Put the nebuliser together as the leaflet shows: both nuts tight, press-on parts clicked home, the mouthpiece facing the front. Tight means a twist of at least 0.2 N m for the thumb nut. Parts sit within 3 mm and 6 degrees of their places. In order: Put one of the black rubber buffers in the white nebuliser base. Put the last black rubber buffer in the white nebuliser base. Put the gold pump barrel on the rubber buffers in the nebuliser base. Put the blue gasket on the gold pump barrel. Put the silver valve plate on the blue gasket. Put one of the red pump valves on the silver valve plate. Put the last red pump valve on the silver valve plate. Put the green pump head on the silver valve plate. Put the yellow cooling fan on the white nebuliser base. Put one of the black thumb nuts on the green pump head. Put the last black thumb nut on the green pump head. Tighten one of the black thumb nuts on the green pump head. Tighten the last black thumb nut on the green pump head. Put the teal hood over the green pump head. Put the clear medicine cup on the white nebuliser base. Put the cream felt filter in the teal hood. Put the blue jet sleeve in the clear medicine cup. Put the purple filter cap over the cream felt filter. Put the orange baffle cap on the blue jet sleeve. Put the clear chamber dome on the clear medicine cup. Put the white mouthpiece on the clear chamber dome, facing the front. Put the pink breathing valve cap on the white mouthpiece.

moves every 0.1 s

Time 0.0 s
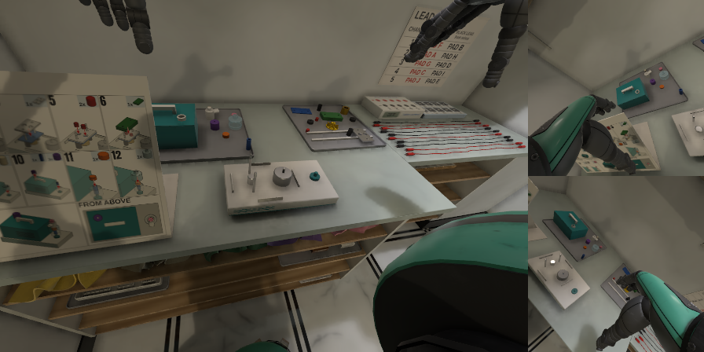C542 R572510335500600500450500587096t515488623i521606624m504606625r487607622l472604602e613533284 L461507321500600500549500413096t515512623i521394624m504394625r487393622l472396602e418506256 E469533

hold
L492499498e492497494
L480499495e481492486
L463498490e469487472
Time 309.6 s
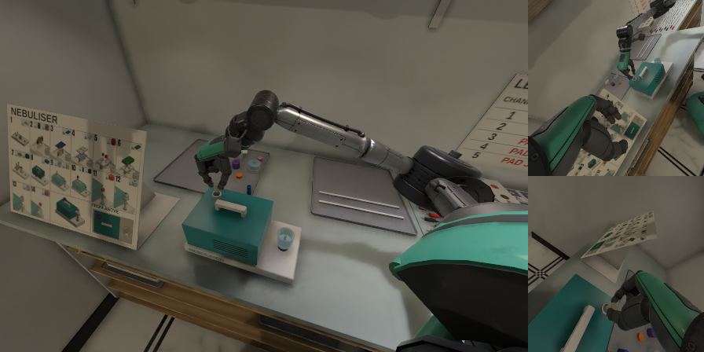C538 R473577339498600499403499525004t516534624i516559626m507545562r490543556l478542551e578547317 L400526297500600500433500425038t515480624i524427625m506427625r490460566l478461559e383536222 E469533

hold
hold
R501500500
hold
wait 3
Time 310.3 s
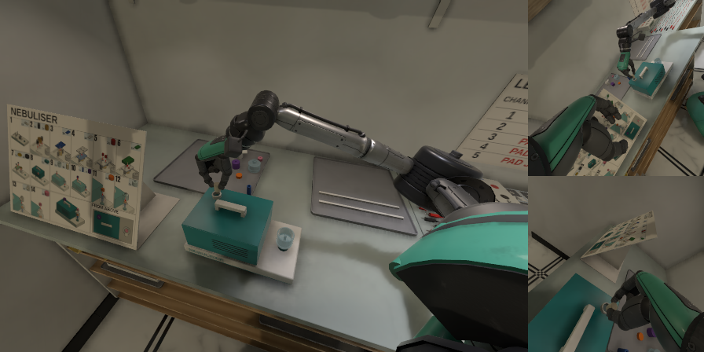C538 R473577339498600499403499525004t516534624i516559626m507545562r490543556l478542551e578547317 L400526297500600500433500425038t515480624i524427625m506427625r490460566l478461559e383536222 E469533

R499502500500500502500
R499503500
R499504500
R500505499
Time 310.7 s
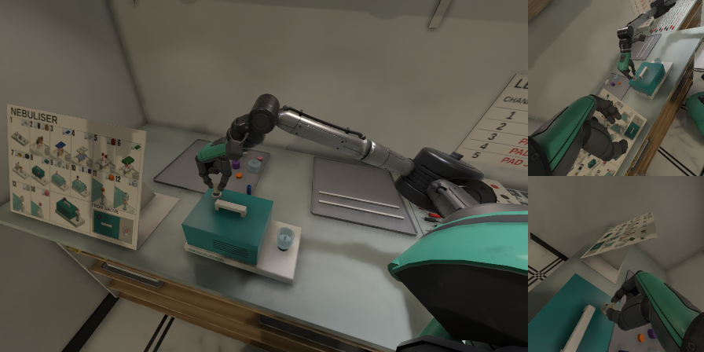C538 R473579339497600499403497525004t516534624i516559626m507545562r490543556l478542551e579547317 L400526297500600500433500425038t515480624i524427625m506427625r490460566l478461559e383536222 E469533

R500505499
R500504500
R500503500
R500503500
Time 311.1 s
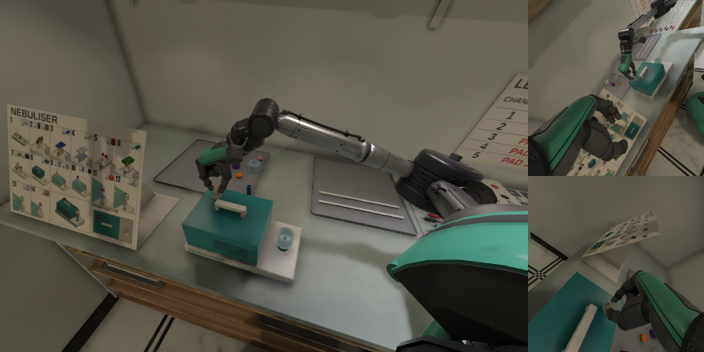C538 R473581339497600499403497525004t516534624i516559626m507545562r490543556l478542551e579548317 L400526297500600500433500425038t515480624i524427625m506427625r490460566l478461559e383536222 E469533

R500503500
R500503500
R500503500
R500504500
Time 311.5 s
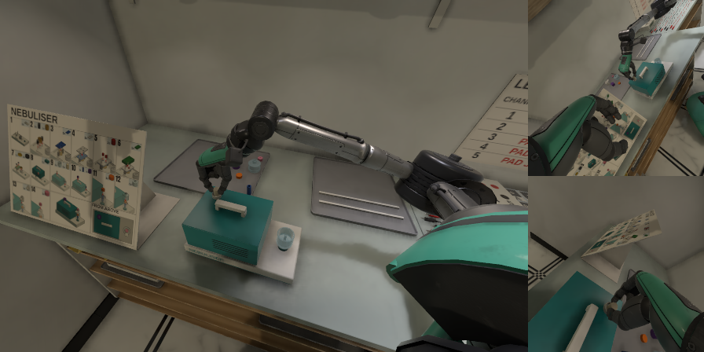C538 R473582339497600499403497525003t516534624i516559626m507545562r490543556l478542551e579548317 L400526297500600500433500425038t515480624i524427625m506427625r490460566l478461559e383536222 E469533

R500503500
R500503499
R501503499
R501503500
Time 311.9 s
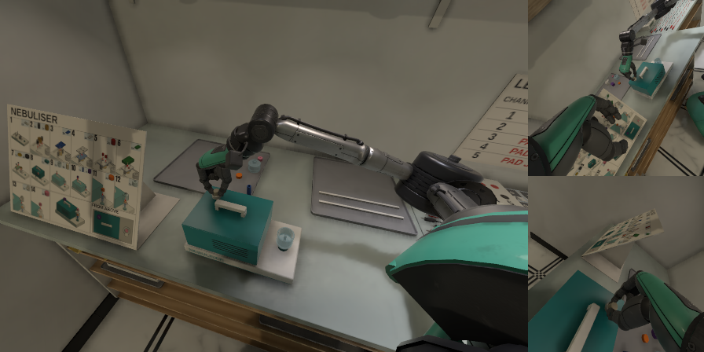C538 R473583339497600499403497525003t516534624i516559626m507545562r490543556l478542551e579549316 L400526297500600500433500425038t515480624i524427625m506427625r490460566l478461559e383536222 E469533

R500504500
R500500500
hold
hold
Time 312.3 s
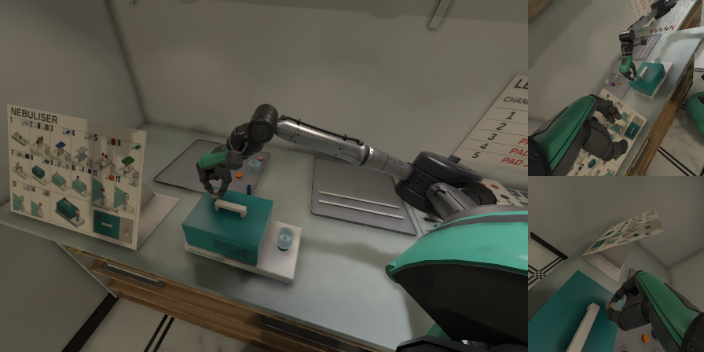C538 R473583339497600499403497525003t516534624i516559626m507545562r490543556l478542551e579549316 L400526297500600500433500425038t515480624i524427625m506427625r490460566l478461559e383536222 E469533

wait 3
Rt501508498
Rt500504499i500496499
Rt500499500i500501500
hold
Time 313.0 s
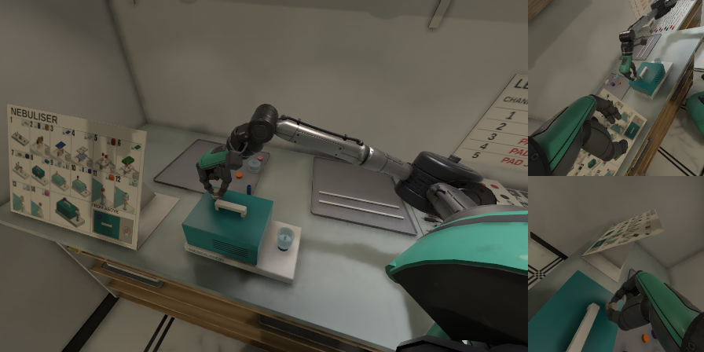C538 R473583339497600499403497525005t516533624i516560626m507545562r490543556l478542551e579549316 L400526297500600500433500425038t515480624i524427625m506427625r490460566l478461559e383536222 E469533

Rt500498500i500502500
Rt500498500i500502500
Rt500496500i499504500
Rt500494500i499507500m500499505r500498504l500498504
Rm500499504r500499504l500499503
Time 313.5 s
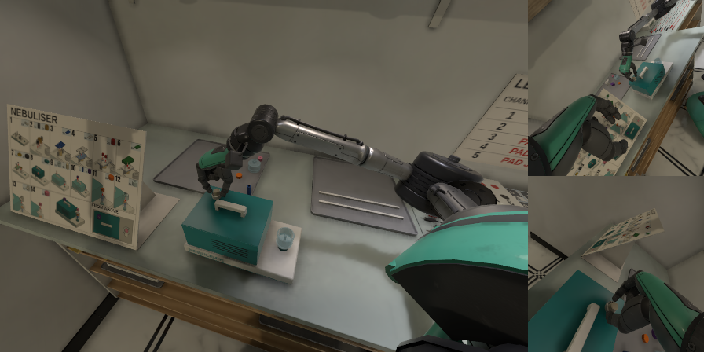C538 R473583339497600499403497525013t515527624i515566626m507544565r490542558l478541552e579549316 L400526297500600500433500425038t515480624i524427625m506427625r490460566l478461559e383536222 E469533

Rm500499508r500498507l501498506
Rm499500505l500499502
Rr500500504l500500502
R500499500m500500502r500500502l500500502
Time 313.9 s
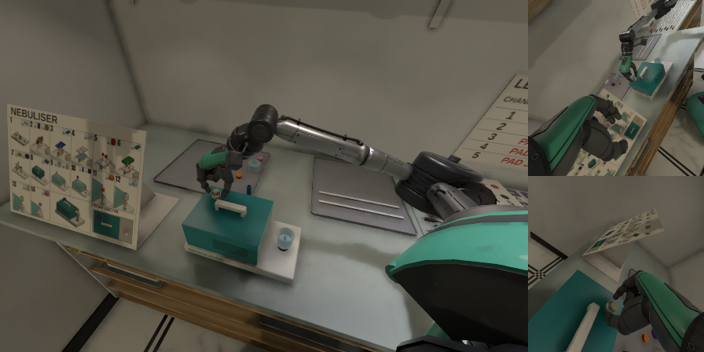C538 R473583339497600499403497525016t515526624i515569626m506544571r490541564l478540556e579549316 L400526297500600500433500425038t515480624i524427625m506427625r490460566l478461559e383536222 E469533

R501490501i500499499m500500502r500500502
R502478503m500500502
R511485516500503500500m500500502r500500501l500500502
R523506533500507500500m500500502
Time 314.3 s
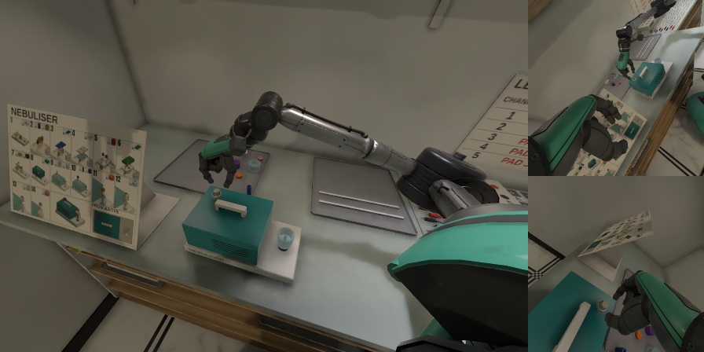C538 R475578344497600499404497528015t515525624i515568625m506543573r490541565l478540559e580547317 L400526297500600500433500425038t515480624i524427625m506427625r490460566l478461559e383536222 E469533

R532525546499510499500
R533531549500512499500l501499501
R531534546500511499500
R528534541500510499500
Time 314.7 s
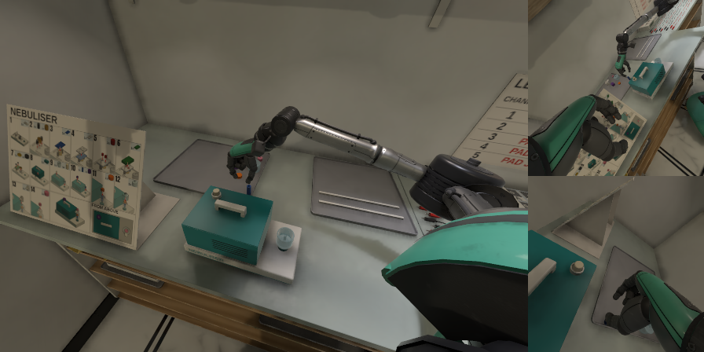C538 R488591363498600499409499542015t515525624i515568625m506543574r490541566l479539560e585548313 L400526297500600500433500425038t515480624i524427625m506427625r490460566l478461559e383536222 E469533

R520530530500508499500
R512524518501505499500
R505515507
R502507503
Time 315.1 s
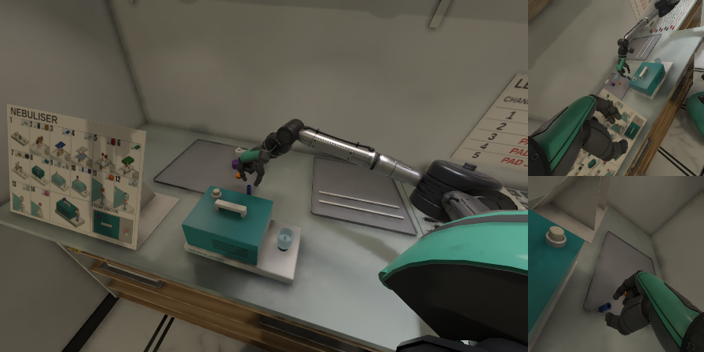C538 R493600370499600499412499548015t515525624i515568625m506543574r490541566l479539560e585550312 L400526297500600500433500425038t515480624i524427625m506427625r490460566l478461559e383536222 E469533

hold
hold
hold
R498506500
R497512501
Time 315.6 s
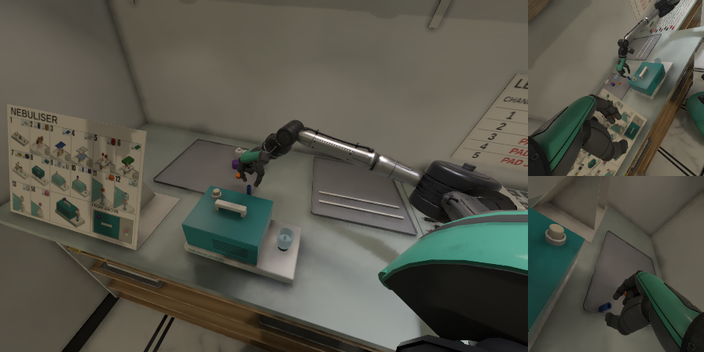C538 R493601370499600500412499548015t515525624i515568625m506543574r490541566l479539560e585551313 L400526297500600500433500425038t515480624i524427625m506427625r490460566l478461559e383536222 E469533

R497515501
R499512501
R500507500
R500503500
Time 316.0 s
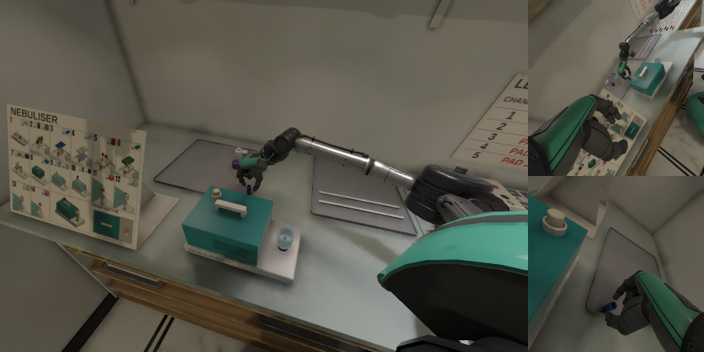C538 R492606370499600499412500548015t515525624i515568625m506543574r490541566l479539560e584553313 L400526297500600500433500425038t515480624i524427625m506427625r490460566l478461559e383536222 E469533

Re501496501
hold
hold
hold
Rt500503500i500498500
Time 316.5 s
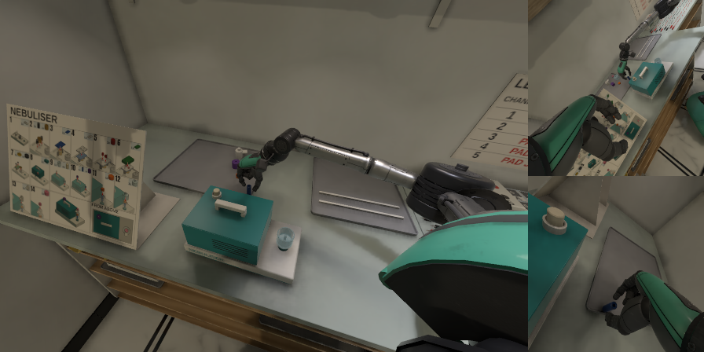C538 R492606370499600500412499548015t515526624i515568625m506543574r490541566l479539560e584552313 L400526297500600500433500425038t515480624i524427625m506427625r490460566l478461559e383535222 E469533

Rt500505500i500496500
hold
Rt500504500i500496500
Rt499504500i500496500
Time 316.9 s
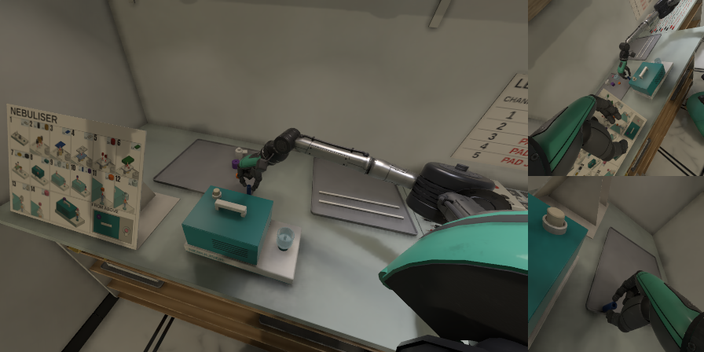C538 R492606370499600500412499548008t516531624i515564625m506543574r490541566l479539560e584552313 L400526297500600500433500425038t515480624i524427625m506427625r490460566l478461559e383535222 E469533

Ri500496500
Rt499504500i500496500
Rt500504500i500496500
Rt501500500i500499500
Rt501504498i501495498m500500499l500500499
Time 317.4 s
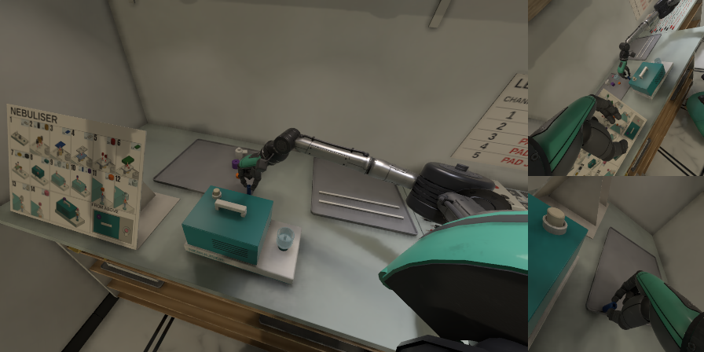C538 R492606370499600500412499548004t515534625i515561626m506544574r490541566l479539560e584552313 L400526297500600500433500425038t515480624i524427625m506427625r490460566l478461559e383535222 E469533

Rt501509497i501491497m500500497r500500497l500500497
Rt501510497l501500497
Rm500500497
R500498500i501491497m500500497r500500497l501501497
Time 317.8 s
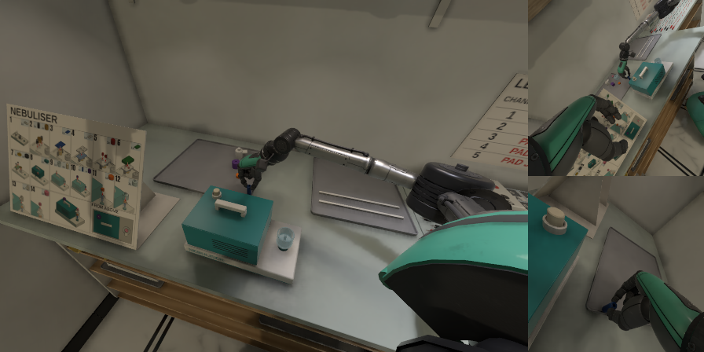C538 R492606370499600500412499548002t515534624i516560625m506544571r491540563l480539557e584552313 L400526297500600500433500425038t515480624i524427625m506427625r490460566l478461559e383535222 E469533

R500486499500499500500m500500497
R501471498500497500500m500500497r500500497
R502454496501492500500m500500497r499500497l500500498
R504443491500486500500
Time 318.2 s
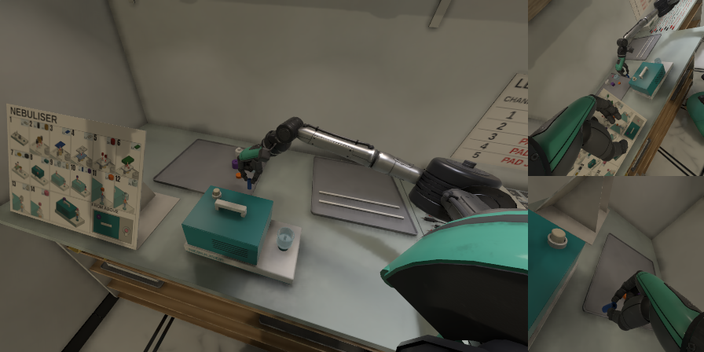C538 R492596369499600500410499543003t515534624i516559625m507544568r490540560l479540554e585549313 L400526297500600499433500425038t515480624i524427625m506427625r490460566l478461559e383535222 E469533

R508439482500480500500m500500497r500501497l500500498
R513443471500476499500
R520458458499473499500t500509497m500500497r500501498l500501499
R525474447499471499500
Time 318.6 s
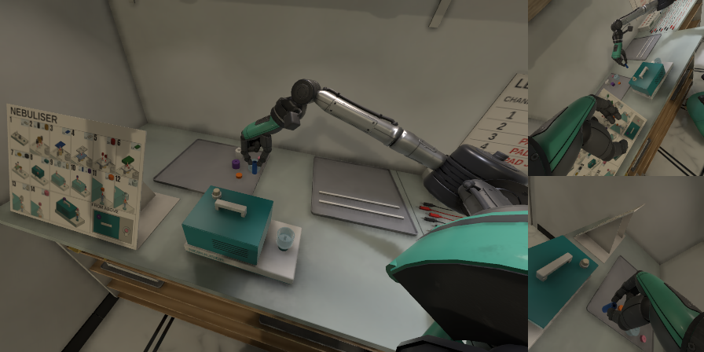C538 R497574359499600501401499513003t515534624i516559625m507544565r490541557l479540552e590542312 L400526297500600499433500425038t515480624i524427625m506427625r490460566l478461559e383535222 E469533

R528489441499471500500
R529497439499471500500m500501499r499501499l500501499
R529501438499473499500
R528504439498475499500
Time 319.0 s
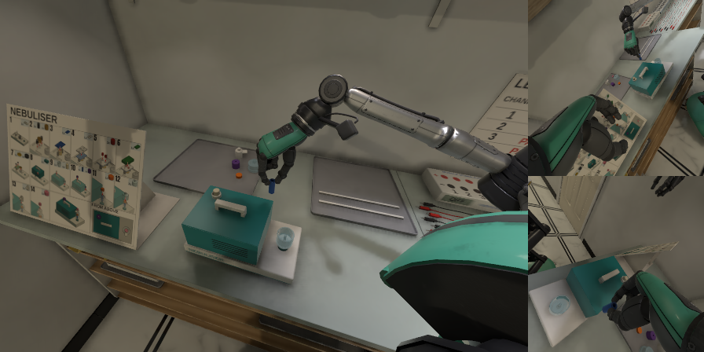C538 R509571334499600502403500474003t515534624i516559625m507545563r490542556l478541551e603534301 L400526297500600500433500425038t515480624i524427625m506427625r490460566l478461559e383535222 E469533

R524515448498479499500
R519526459498483500500
R511529476499489500500
R505525491499494500500
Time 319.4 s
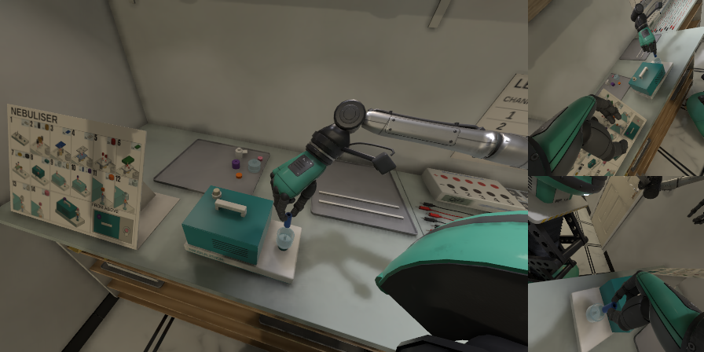C538 R517579318499600501412500452003t514534624i516559625m507545563r490542556l478541551e610526292 L400526297500600500433500425038t515480624i524427625m506427625r490460566l478461559e383535222 E469533

R501515499
R500506501
hold
R500501499
